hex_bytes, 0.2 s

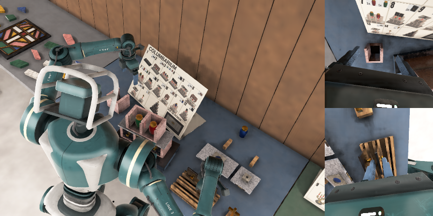R 229 1233 617, 0 100 0, -65 0 -76, 21. L -118 1117 1176, 0 100 1, 57 0 -82, 104. Base. Camera 1308, 3 75 66, 100 -4 0

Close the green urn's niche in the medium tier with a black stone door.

800800815800800800D038008008008008008000E8800800800
